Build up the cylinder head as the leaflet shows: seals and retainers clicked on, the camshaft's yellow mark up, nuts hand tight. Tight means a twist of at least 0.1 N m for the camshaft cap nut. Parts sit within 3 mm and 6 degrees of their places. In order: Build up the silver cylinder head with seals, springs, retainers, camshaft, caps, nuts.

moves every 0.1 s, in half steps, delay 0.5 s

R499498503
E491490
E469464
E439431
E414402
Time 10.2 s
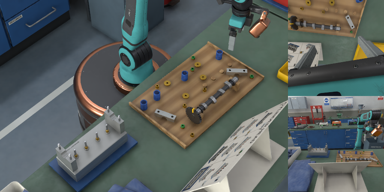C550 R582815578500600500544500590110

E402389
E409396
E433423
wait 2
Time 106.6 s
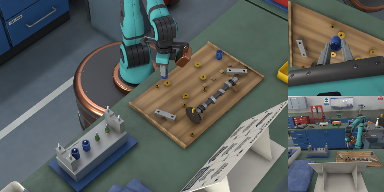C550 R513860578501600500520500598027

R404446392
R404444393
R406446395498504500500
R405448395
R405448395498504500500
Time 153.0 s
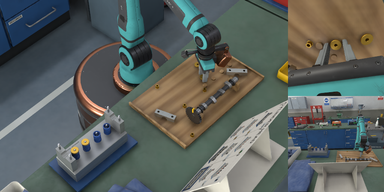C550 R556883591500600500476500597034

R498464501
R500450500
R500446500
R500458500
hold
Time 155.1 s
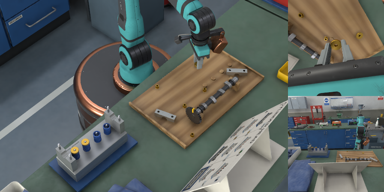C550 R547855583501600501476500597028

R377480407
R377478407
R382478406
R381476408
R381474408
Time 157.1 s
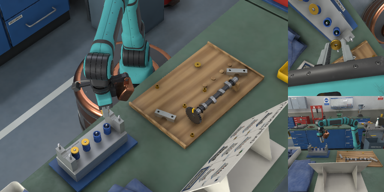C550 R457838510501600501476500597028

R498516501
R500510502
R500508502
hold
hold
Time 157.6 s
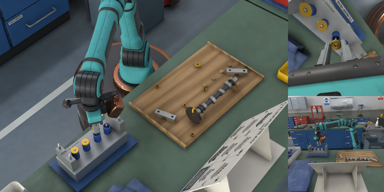C550 R450851504500600500476500597028

hold
hold
hold
hold
R499496504
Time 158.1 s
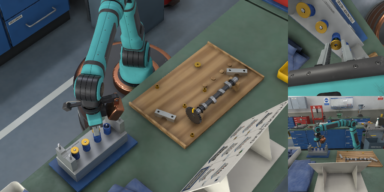C550 R450855504500600500476500597028

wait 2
R499502504
R499508504
R499514504
R497516503
R500516502
R500516502
R499522504
R499518504
R501510504
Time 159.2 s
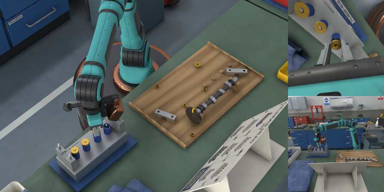C550 R450856504500600500476500597028

hold
R499502504
R499498504
R499496504
hold
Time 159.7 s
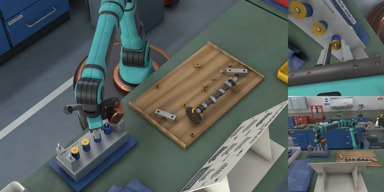C550 R450859504500600500476500597028

hold
R499496504500500500515
R499496504500500500508
R499494504
R500480502
R500460502
R503424505
R509396513
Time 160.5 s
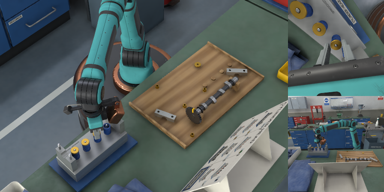C550 R450859504500600500476500597042

R529384534
R548390555500498500500
R571420578
R583454594500498500503
R593490605
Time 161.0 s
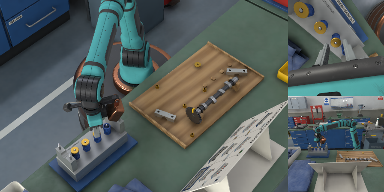C550 R450855504500600500476500597036

R598514608501498498500
R600530609501496498500
R602538608
R601538608
R600536611500498500500
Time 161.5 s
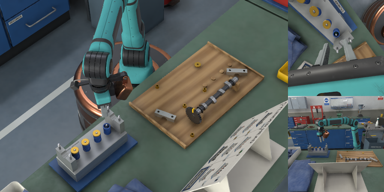C550 R460837514500600500475500597038

R600534611
R600536609501496498500
R600536608
R600536606
R598534606501498498500
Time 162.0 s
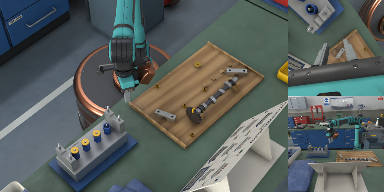C550 R479842535500600500473500596039

R598532605
R600534605501496498500
R602536604
R602536605
R601534605501498498500
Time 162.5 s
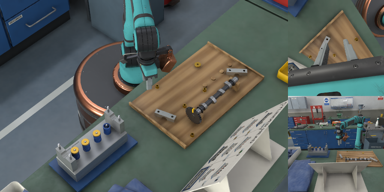C550 R499849555500600500472500596039

R600532608501498498500
R600532608501496498500
R602532607
R602534607
R600534603501498498500
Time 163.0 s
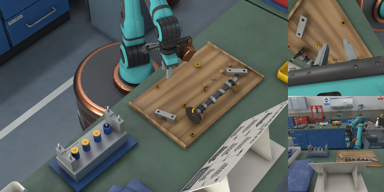C550 R519857575500600500470500595039

R592534597
R570534573
R547536548
R526526524
R511514510
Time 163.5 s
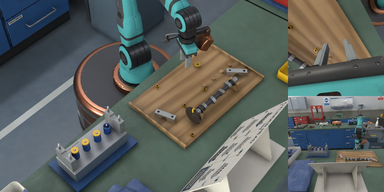C550 R539864596500600500468500595039

hold
hold
hold
hold
hold
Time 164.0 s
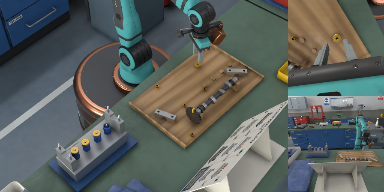C550 R552871609500600499468501595039

hold
R498500499
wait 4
R499510502
R497522501
R497538501
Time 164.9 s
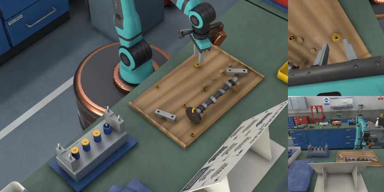C550 R552872609501600500468500595039

R497548503
R497548503
R497542503
R497528501
hold
hold
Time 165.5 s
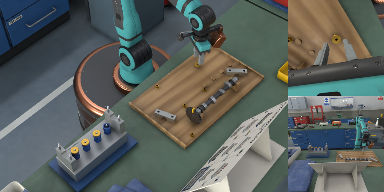C550 R552876609501600500468500595039

R500500500500500500461
hold
hold
hold
R497494501
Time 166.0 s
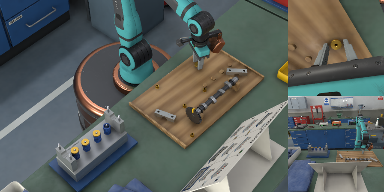C550 R552883610501600500468500595039

R497480503
R499462504
R499450504
R499446502
R499458502
hold
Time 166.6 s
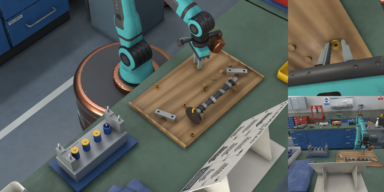C550 R552883609500600500468500595028

hold
hold
hold
R490488492
R479476480
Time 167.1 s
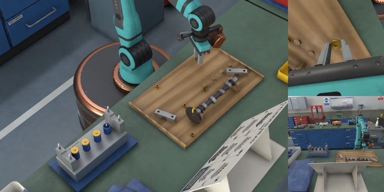C550 R552875610501600500468500595028

R457466458500498500500
R436462435500496500500
R415462415500494500500
R403462402499490502500
R397458398499488502500
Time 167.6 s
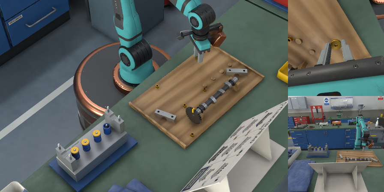C550 R552873609500600500468500595028

R393458397499486502500
R393456397497486501500
R395458395497484501500
R396458394499484502500
R396458392499484502500
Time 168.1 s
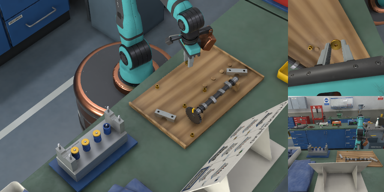C550 R538866595501600501464500593028

R397458393499484502500
R397460394499484502500
R398460396498486504500
R397460394498486503500
R398460398499484502500
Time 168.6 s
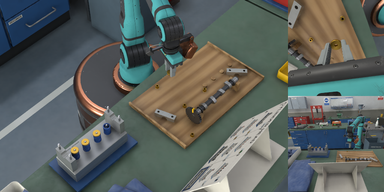C550 R519858575502600501455500589028

R398462400499484502500
R398462401499484502500
R397462399499484502500
R397460397499486502500
R395460397499486502500
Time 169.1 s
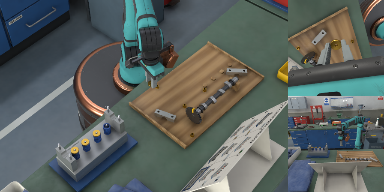C550 R499851554501600500446500584028

R397462398499486502500
R402470399499486502500
R411500408499488502500
R422534422499490501500
R444562446
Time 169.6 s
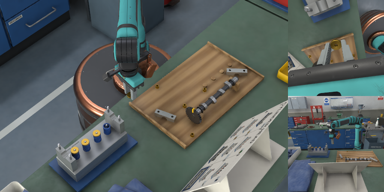C550 R479843534501600500437500578028

R468572470
R484558488
R491540497
R494522500
R497516503
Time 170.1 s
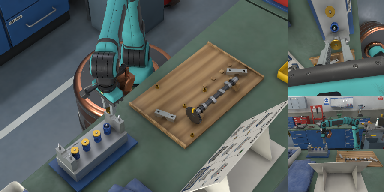C550 R462843515501600500431500573028

R500512503
R500510503
hold
hold
hold
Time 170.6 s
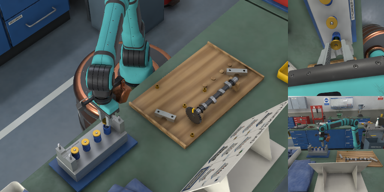C550 R459853512500600500430500572028

hold
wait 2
R499496504
hold
hold
R499502504
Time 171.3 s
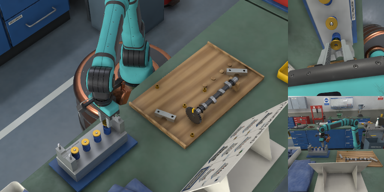C550 R459855512500600500430500572028

R497508503
R497514503
R497516503
R500516503
R500516503
R500516503
R499514501
R497510503
R499506504
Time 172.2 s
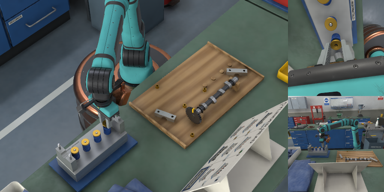C550 R458857513500600500430500572028

R499500504
R499494504
hold
hold
hold
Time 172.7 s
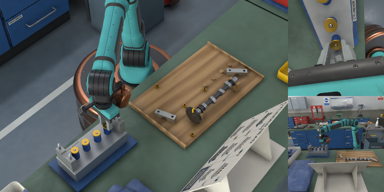C550 R459859512500600500430500572028

R499494504501500499514
R499494504501500499508
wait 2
R499494501
R499478501
R500458503
R511426508
R528402517
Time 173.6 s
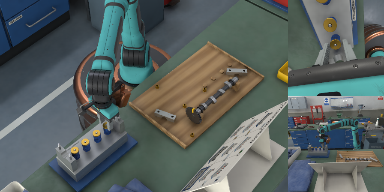C550 R458859513501600500430500572036

R563402527
R594422538500500500514
R619460547
R632490553
R637510558
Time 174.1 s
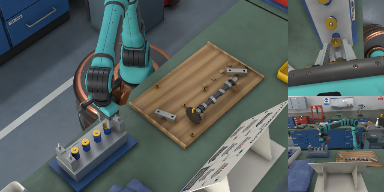C550 R459854513501600500430500572036

R637518558
R637522558
R637526555
R641528556
R644528556
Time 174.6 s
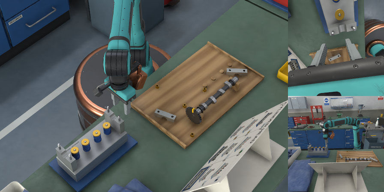C550 R476841519500600500430500572050

R646528556
R646526556
R644528556
R642528557
R642528557
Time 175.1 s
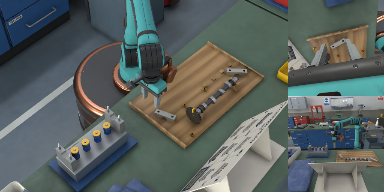C550 R503846530500600500430500572050

R642526557
R639524558
R631526552
R601530540
R568532527
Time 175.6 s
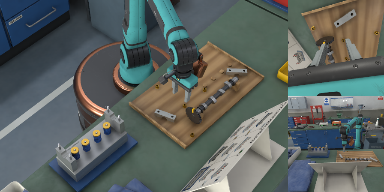C550 R531852540500600500430500572050

R536526515
hold
hold
hold
R500498503
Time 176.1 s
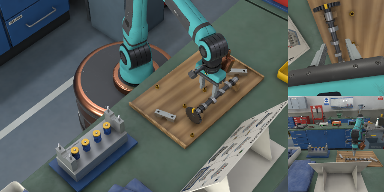C550 R557857550500600500430500572050

hold
R500500503
R497510503497500497500
R496524504494500494500
R493538504491500492500
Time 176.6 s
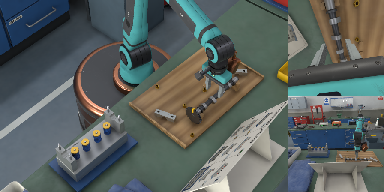C550 R562861552501600500430500572050

R494548503489500492500
R497554503
R499550501
R501546501497500497500
R501538501
R500526503
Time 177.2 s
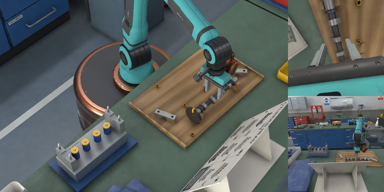C550 R561865552504600498431504572050

hold
hold
R499498501500500500460
R499496501500500500460
R499496501500500500460
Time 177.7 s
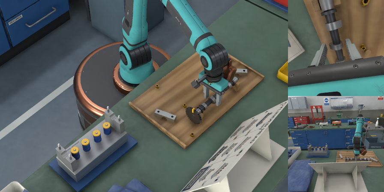C550 R562875552506600495431508572050

hold
hold
hold
hold
R499490501
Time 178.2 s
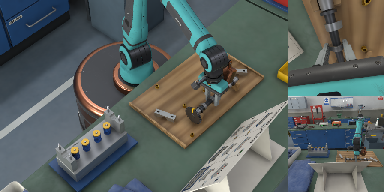C550 R562876552506600495431508572035

R499480501
R499464501
R499448501
R499444501
R499444501
R499458501
R499470501
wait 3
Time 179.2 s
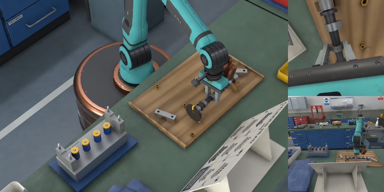C550 R561871551506600495431508572035

hold
R499472504
R499452504
R494418503
R484392496
R463376486
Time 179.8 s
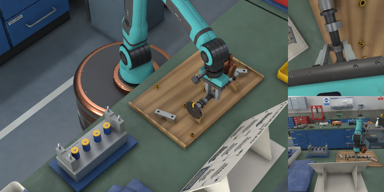C550 R561867551506600495431508572035

R439376474
R412394461501500501500
R391416452
R378440445501500504500
R369458442
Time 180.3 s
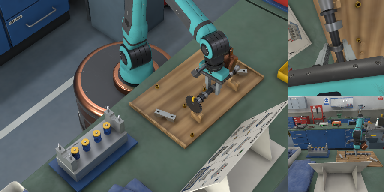C550 R560856551506600495431508572035

R367468442
R364474441501502504500
R362474443
R362476443503502503500
R361480442
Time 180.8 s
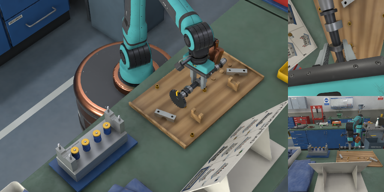C550 R542840542506600496430507571035

R362482438503500503500
R362482438
R364480436501500504500
R361480436
R361478436
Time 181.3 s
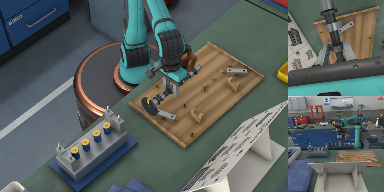C550 R516836531504600497430505572035

R361476436501500504500
R365474434
R367474436
R367478436501502504500
R364484435
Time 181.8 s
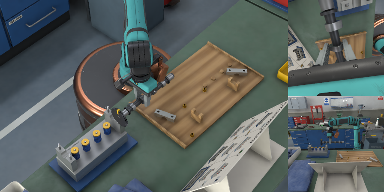C550 R490834518503600499430503571035

R364496436
R374520443503500503500
R391544452
R421572467
R449588481
